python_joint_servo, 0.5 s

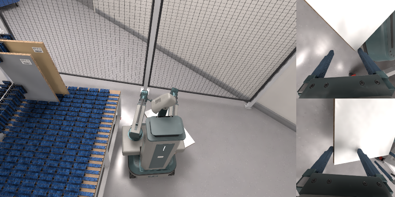R joints 14 25 41 15 -109 -36, 442 -207 277, -26 31 -92, -37 85 39, 80. L joints -15 18 18 7 -106 92, 403 45 267, -29 -4 -96, -93 25 27, 80. Torso joints 6. Camera -801 306 2076, 60 -14 -79, -10 -99 10
right.servo_j([0.238, 0.025, 0.041, 0.253, -1.900, -0.628])
right.gripper.move(0.080)
left.servo_j([-0.269, 0.018, 0.018, 0.117, -1.842, 1.604])
left.gripper.move(0.080)
torso.move(0.006)

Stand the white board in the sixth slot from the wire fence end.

right.servo_j([0.231, 0.039, 0.056, 0.291, -1.903, -0.584])
left.servo_j([-0.245, 0.040, 0.039, 0.139, -1.827, 1.577])
